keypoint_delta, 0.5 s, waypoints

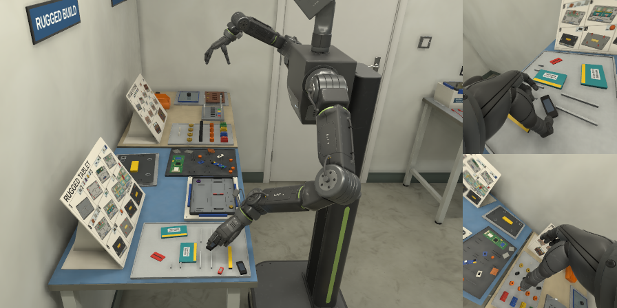R -48 412 1712, 0 100 0, -100 0 -5, 81, tips 13 -10 103, 18 89 104, 3 89 105, -11 90 102, -24 88 86. L -24 835 997, -39 87 31, 62 0 79, 39, tips 12 -4 97, 13 -75 98, 5 -36 63, -8 -34 55, -18 -33 50. Base. Camera 875, 1 46 89, 100 -3 0

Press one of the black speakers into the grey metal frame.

R500500500500500500500500500 L490524504497500497503500504t500500500m500500500r500500500l500500500 B500500500
